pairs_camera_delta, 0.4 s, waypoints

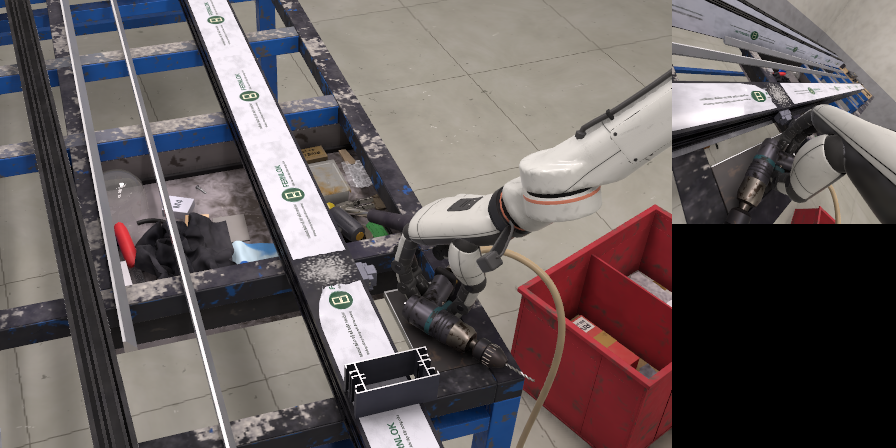R 139 103 1295, -1 77 64, -76 -43 50, 39, tips 21 38 176, 33 97 177, 9 100 177, -14 60 81, -31 59 73. Camera 934, 1 -77 -64

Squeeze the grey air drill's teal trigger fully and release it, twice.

position x=+1 y=+0 z=+0 rotation rx=-0.1 ry=+0.1 rz=-0.1 grip=-15 thumb thumb_x=+2 thumb_y=+24 thumb_z=-7 index index_x=-2 index_y=-14 index_z=-3 middle middle_x=+0 middle_y=-13 middle_z=-4 ring ring_x=+0 ring_y=+2 ring_z=-1 little little_x=+1 little_y=+0 little_z=+0
